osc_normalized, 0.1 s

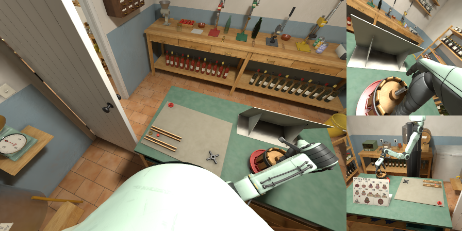R 367 -574 219, 0 -1 -100, 58 -82 1, 83, tips 19 -13 147, 19 125 148, 8 52 90, -13 48 80. Base. Camera 104 2 895, 59 2 -80, 3 -100 0

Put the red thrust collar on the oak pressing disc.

[0.037, 0.044, 0.005, 0.000, 0.000, 0.014, -0.35, 0.000, 0.014, 0.006, 0.000, -0.056, 0.012, 0.000, 0.000, 0.000, 0.000, 0.000, 0.000, 0.000, 0.000, 0.000]
